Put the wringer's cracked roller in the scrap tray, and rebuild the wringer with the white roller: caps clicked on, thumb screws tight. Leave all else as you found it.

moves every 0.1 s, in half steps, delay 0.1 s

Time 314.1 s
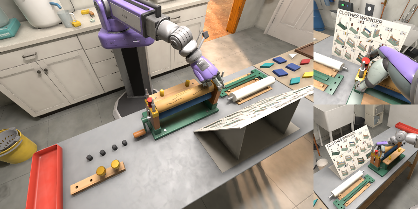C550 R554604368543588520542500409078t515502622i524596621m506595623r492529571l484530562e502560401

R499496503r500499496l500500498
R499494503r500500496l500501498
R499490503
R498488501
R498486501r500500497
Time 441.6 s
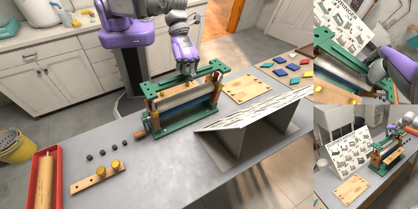C550 R521581352494600494536496407030t515524622i523569624m507570623r492528564l483531556e495536400

R498498501499498498500
R499498503501498497500
R497498503
R497498503
R498498501
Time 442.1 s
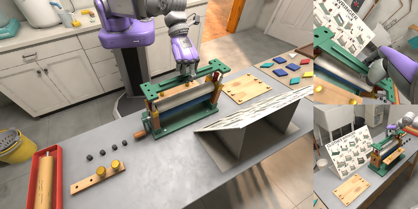C550 R521582352495600494537497407030t515524622i523569624m507570623r492528564l483531556e495536400

R497498499
R497498499
R496500501
hold
R498498501
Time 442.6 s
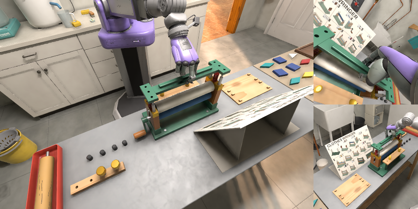C550 R521583352495600494537497407030t515524622i523569624m507570623r492528564l483531556e495537399

hold
hold
hold
R499496503
R499498503
R499500503
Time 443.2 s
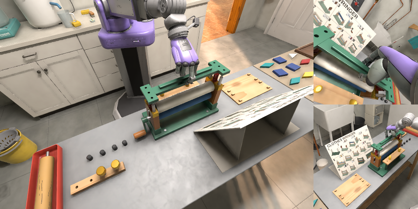C550 R521584352495600494537497407030t515524622i523568624m507570623r492528564l483531556e495538399

R499500503
R498502505
R498504505
R499506503
R498506501
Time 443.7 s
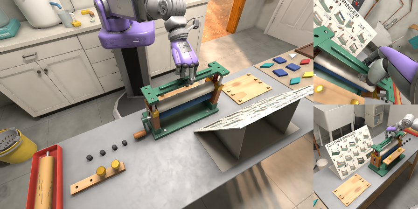C550 R521586352495600494537496407030t515524622i523569624m507570623r492528564l483531556e495539400

R498506501
R499504503
R499502503
R498500501
R498500501
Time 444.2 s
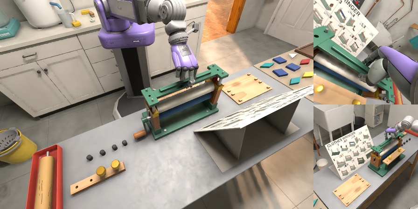C550 R521588352495600494537497407030t515524622i523568624m507570623r492528564l483531556e495542400

R499500503
hold
hold
R498500501t502515496i500491498m499494498r500500499
Rt501500500i500499500m501500500r500499500
Rt500499500i500501500m500501500r499500500
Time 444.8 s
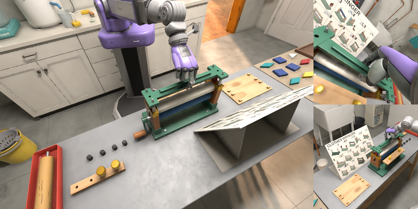C550 R521589352495600494537496407030t515524622i524569624m507570623r492528564l483531556e495542400

Rr500500499
Rt500500499i500501500m500501500r500500499
Rt500499500m500501500
Rt500496500i499505500m500505500r500501500l500500501
Rt500494500i499508499m500508500r500500503l500500502
Ri500508499m499508500r500502507l500500505
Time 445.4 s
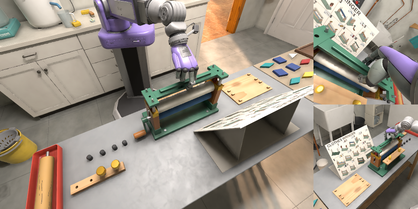C550 R522589352495600494537497407040t515519622i523574624m507575623r492528565l483531557e495542400

Ri501504500m499504500r500501507l500500507
Rt501500500i501501500m499500500l500501510
Rm500498500r499502507l500501509
Rr499502504
Rr500501503l500501502
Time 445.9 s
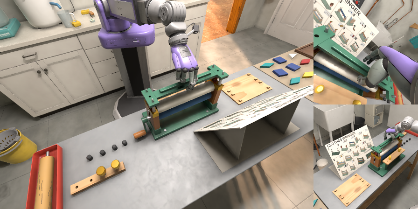C550 R522589352495600494537497407048t515516622i524579623m506579623r491531576l482532568e495542400

Rr500500501l500501502
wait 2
R498486501502498499500t500502500i500497500m500497500
R496472500503496497500t500503500i500498500r500500499
R490450497506492493500t501512498i499494500m500493499r500499496l501499498
R482436492510490492500t500501500i500499500m500499500r500500499l500500501
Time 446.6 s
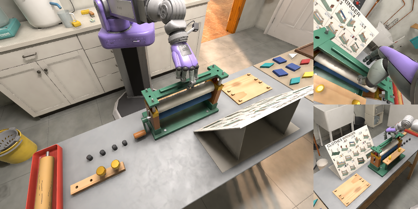C550 R521587352496600495538497408044t515518622i524577623m506577623r491531578l482533570e494540399

R455444479507488495500m500501500l500500501
R424464465504488499500
R404480457502488499500
R399486453500490500500
R399494453500490500500
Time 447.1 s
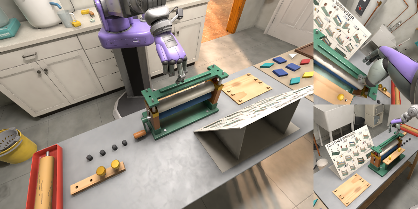C550 R506575345500600500548500412041t515519622i524576623m506576623r491531578l482532570e476530388

R399500455500488500500
R406502457500488500500
R408502456498488501500
R409504453498488501500
R407508452500488500500
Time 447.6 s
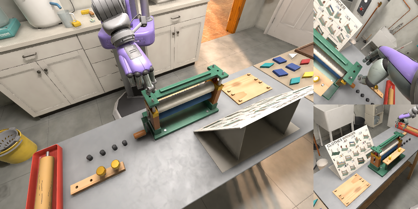C550 R484576334500600500556500417042t515519622i524576623m506576623r491531578l482532570e459531379

R408516450500488500500
R414528454500488500500
R431556466
R452584480
R468602489
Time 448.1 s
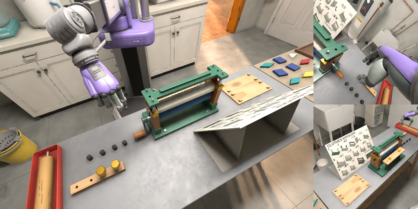C550 R462583322500600500565500424042t515519622i524576623m506576623r491531578l482532570e440536365

R476604492
R479602495
R482598498
R485580499
R491562499
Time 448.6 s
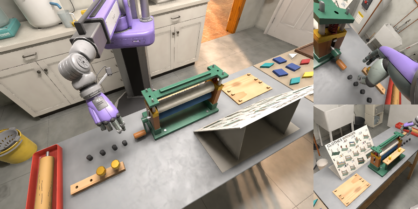C550 R456609319500600500564500424042t515519622i524576623m506576623r491531578l482532570e434558363

R493550498
R495548498
R496546500
R498548501
R498546501
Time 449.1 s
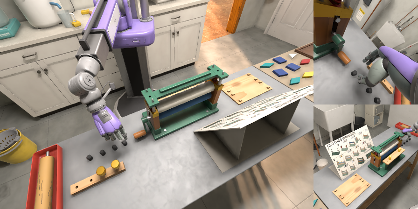C550 R454624318500600500564500423042t515519622i524576623m506576623r491531578l482532570e433571362

R498546501
R499536503
R499526503
R500512500
hold
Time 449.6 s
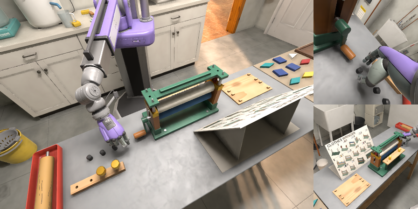C550 R454635318500600500564500423042t515519622i524576623m506576623r491531578l482532570e433579362

hold
R499498503
R499500503
R498504501
R496510501
R498516501
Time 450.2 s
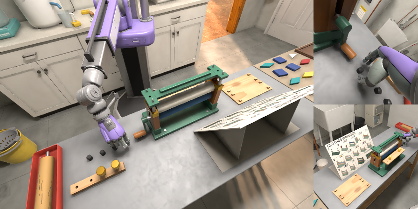C550 R454636318500600500564500423042t515519622i524576623m506576623r491531578l482532570e433580362

R499518503
R501516502
R499514503
hold
hold
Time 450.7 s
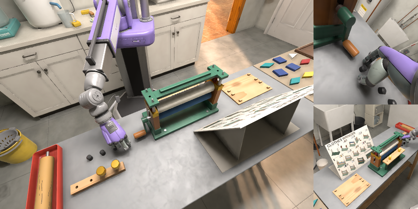C550 R454641319500600500564500423042t515519622i524576623m506576623r491531578l482532570e433584362

hold
Rt500504500i500496500m500497500
Rt500505500i500494500m500495500
Rt500505500i500494500m500495500
Rt500504500i500494500m500495500
Rt500504500i500494500m500495500
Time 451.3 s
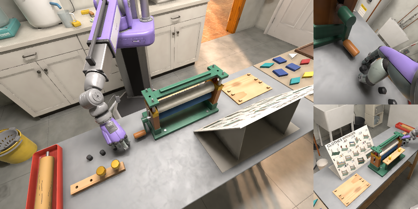C550 R454641319500600500564500423031t515524622i524570623m506571623r491531578l482532570e433584362

Rt500504500i500494500m500495500
Rt500504500i500494499m500495500
Rt499505500i500494499m500495500
Rt499505500m500495500
Rt500505500m500495500
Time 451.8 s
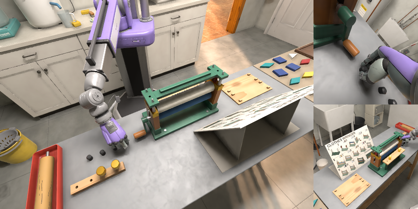C550 R454641319500600500564500423016t515530622i524561622m506563623r491531578l482532570e433584362

Rt500500499i500498500m500495500
Rt500504498i499502500m500498499
Rt501511496i499499499m500496497r500499498l501500499
Rt502519494i499495499m499493496r500499496l502499496
Rt502518494i499492498m499490496
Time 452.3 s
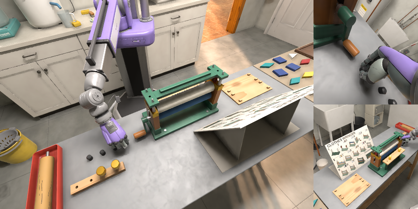C550 R454641319500600500564500423013t515533621i523561622m507561623r491531577l482532569e433584362

Rt501516494r500499496l502499496
Rr500499496l501499496
Rr500499496l501499496
Rm500489495r500499496l501500496
Rr500499496l501500497
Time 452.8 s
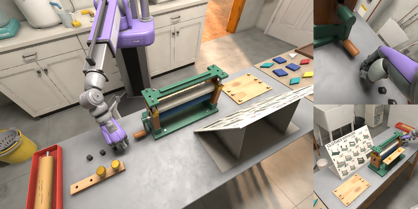C550 R454641319500600500564500423011t516534621i524560622m506561623r492529571l483530562e433584362

Rr500499496l501500497
Rr500499496l500500498
Rr500500496
hold
Rt500515494r500500497l500501499
R501494502
R501484502
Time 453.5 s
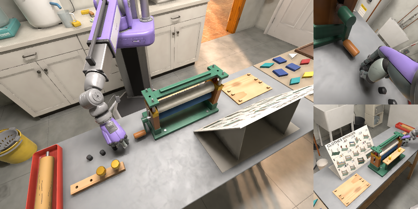C550 R454641319500600500564500423011t515534621i524560622m507561623r492528566l483530557e433584362

R500470500r500501498
R498454501
R503434501500498500500
R508418505500494500500
R513406506500494500500
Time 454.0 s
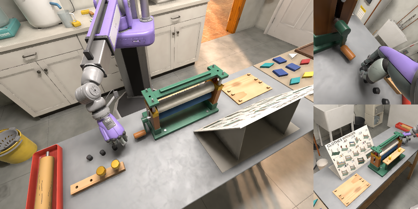C550 R454632319500600500565500424011t515534621i524560622m507561623r492529564l483531557e433577362

R513398506500494500500
R512394504500492500500
R511396506500492500500
R512398508500492500500
R514398508500492500500
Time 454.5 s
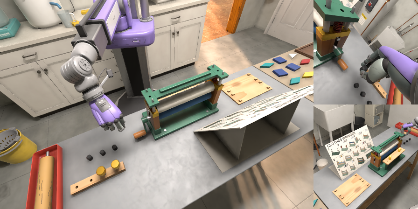C550 R458606320499600499569500428011t515534621i524559622m507561623r492529564l483531557e436556363

R521400511501492497500
R532402516501492497500
R548410525500490500500
R561422530500486500500
R574440536502486499500
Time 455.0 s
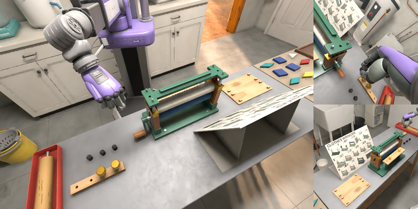C550 R467579324499600499575500434011t515534621i524559622m507561623r492529564l483531557e443532365

R585458536502486499500
R592476538499486498500
R596488538499486498500
R597496540501488497500
R599498539502488499500
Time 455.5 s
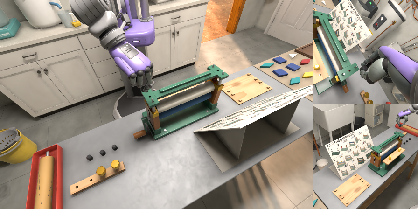C550 R490572333499600499583500444011t515534621i524559622m507561623r492529564l483531557e461527371

R599498539500488500500
R600496537499488498500
R597496540499488498500
R596498543501488497500
R592500544501488497500
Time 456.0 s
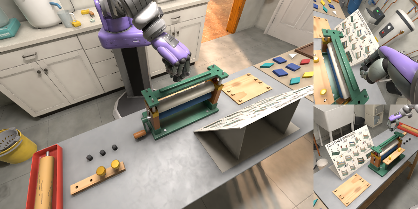C550 R513572342499600499588501452011t515534621i524559622m507561623r492529564l483531557e478527375

R592502544499488498500
R592502544499488498500
R596500543499488498500
R592502540501490497500t501514495
R588506539502490499500
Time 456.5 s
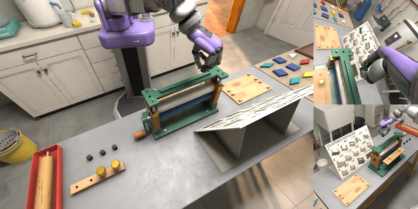C550 R538572353499600499592500462011t515534621i524559622m507561623r492529564l483531557e498527382

R576508535
R562510528499498498500
R542514520
R520520514
R507522508
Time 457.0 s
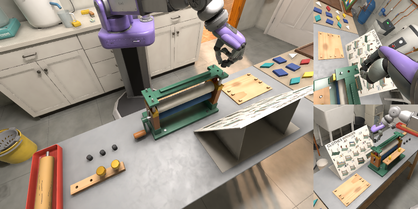C550 R557575361499600500594500466011t515534621i524559622m507561623r492529564l483531557e513530386

R499522503
R498516501
hold
R498500501
hold
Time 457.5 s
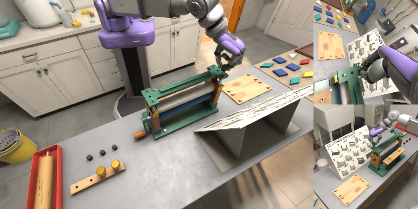C550 R558580362500600500594500466011t515534621i524559622m507561623r492529564l483531557e514534387

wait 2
R498498501501500497500
R499500503
R497502503502500495500
R497502503502500493500
R496500501502500493500
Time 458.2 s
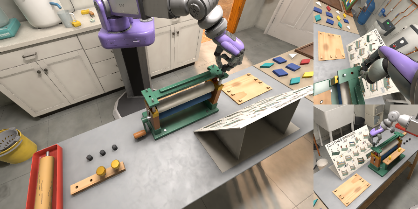C550 R558581362502600501594498466011t515534621i524559622m507561623r492529564l483531557e513535387

R498500501502500493500
R498500501
R496502501501500497500
R498504501
R498506501
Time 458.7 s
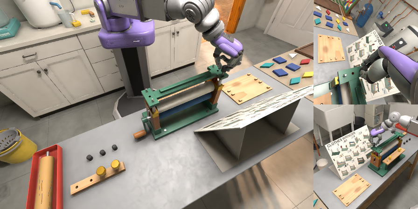C550 R558581362506600502594495466011t515534621i524559622m507561623r492529564l483531557e511536387

R498506501
R498506501
R498504501
R499502503
hold
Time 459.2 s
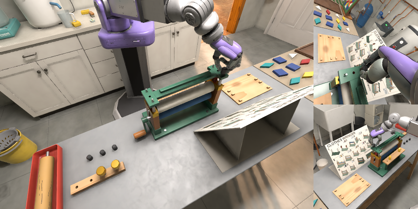C550 R558583362507600502594494466011t515534621i524559622m507561623r492529564l483531557e511538387

R498498501
hold
hold
hold
R498500501
R498504501
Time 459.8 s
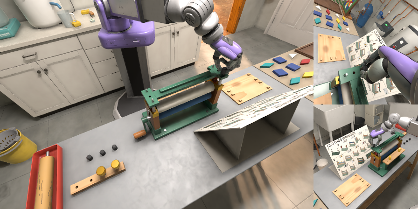C550 R558584362507600502594494466011t515534621i524559622m507561623r492529564l483531557e511538387

R498506501
R498504501
R499504503m499488494
R499504503
hold
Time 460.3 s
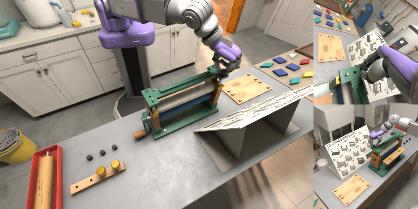C550 R558585362507600502594494466011t515534621i524559622m506560622r492529564l483531557e511539387

R498504501
hold
R498506501
Rm499490495
hold
hold
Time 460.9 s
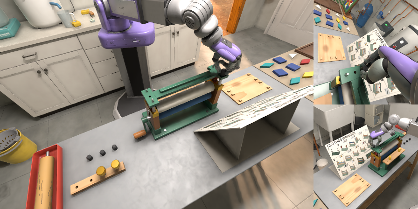C550 R558586362507600502594494466010t515533621i523558622m505560622r492529564l483531557e512540387

R498504501t501511497i499496499m500493497
R498502501t501508498i499498500m501494498
R498500501t500507498i500499499m501495498
R498498501t500506499i500499500m500496499
Rt500505499i500501500l501500502
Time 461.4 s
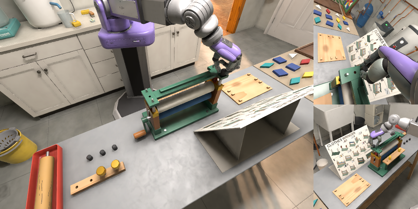C550 R558585362507600502594494466012t515533622i523559622m506560622r492529564l483531557e512540387

R498496501t500505499m500496499r500500501l501500503
Rt500504499m500497499r499500502l501500504
R498494501r499500502l500500504
Rr499500502l500500504
R496494501t500504499
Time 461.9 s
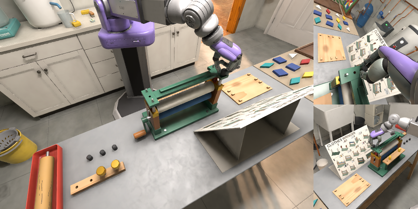C550 R558585362507600502594495466013t515532622i523560622m506561623r492529568l483531560e512539387

Rm500497499r500500501l501501503
Ri500501500
Rr500501501l501500503
Rt500503499
Rt500505499i500499500m500496499l500500502
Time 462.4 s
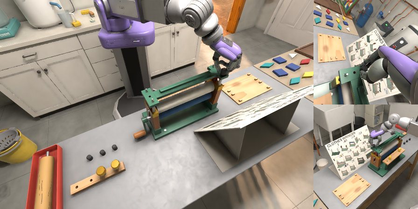C550 R558584362507600502594494466014t515532622i523561623m506561623r492530571l483531563e511539387

R498494501t500511496i500496499m500493497r500500498l500500501
R498492501t501517493i499493498m499490495r500499496l501500498
R497488503t501517493l501500497
R497488503i499494498m499489495r500499496l501500497
R497488503r500499496l501500497
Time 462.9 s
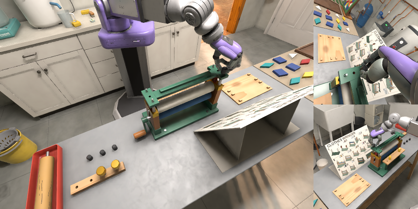C550 R558583363507600502594494466011t515534621i523559622m506561622r492529569l483531561e511538387

R498490501t500513496i499495499m500490497r500500496l501500497
Rt500510497i499497500m500492497r500500496
Ri499496499
hold
hold
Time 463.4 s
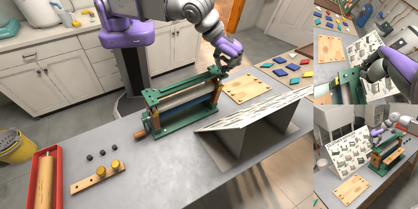C550 R558582363507600502594494466011t515533622i523559622m506560623r492529565l483531557e511536387

R498500501t500514495i499495499m500491496
R498502501t500519492i499493498m500489495
R499506503t501520492m500488495
R499508503t501520492i499492498m499487494
R496508501
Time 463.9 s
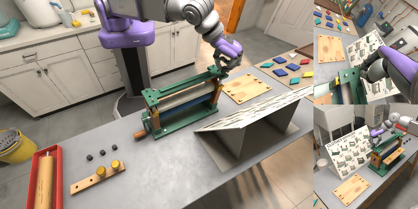C550 R558583363507600502594494466010t515534622i523559622m507560623r492529564l483531557e511538387

R496508501
R498506501
R498506501t502521492m500486494
R496506501t501520492m500487494
R496506500
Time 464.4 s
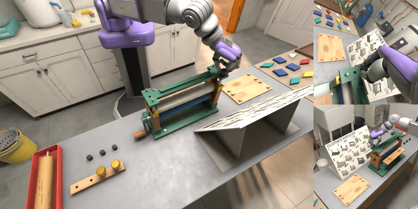C550 R558585363507600502594494466010t514534622i523558622m507560623r492529564l483531557e511539387

R496504501
R498506501t502523490i498492497m498485493
R498510501t503525489i498491497m498484492
R498510501t504528487i498489496m499482491
R498510501
